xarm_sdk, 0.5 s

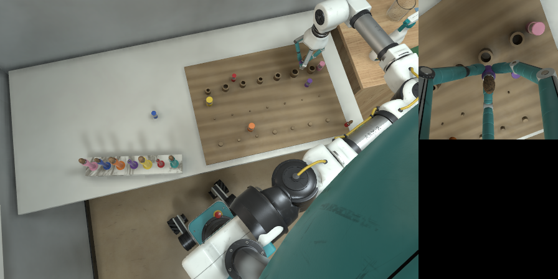R 344 -662 120, 0 -1 -100, -100 -8 0, 13, tips 0 -12 198, 10 6 199, -12 7 199. Base. Camera 91 1 1212, 20 -16 -97, -62 -79 0
arm.set_servo_cartesian([343.5, -661.8, 120.3, -179.9, -0.3, -85.4])
arm.set_gripper_position(61)
arm.move_thumb(0.0, -11.8, 197.6)
arm.move_index(10.4, 6.2, 198.6)
arm.move_middle(-12.3, 7.0, 198.7)
base.move(0.0, 0.0, 0.0)

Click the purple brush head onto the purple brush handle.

arm.set_servo_cartesian([370.9, -532.8, 137.5, -180.0, 0.0, -82.4])
arm.set_gripper_position(77)
arm.move_thumb(0.0, 6.3, 191.6)
arm.move_index(-17.6, -5.8, 186.6)
arm.move_middle(14.8, -8.9, 185.7)
base.move(0.1, -0.1, 0.0)
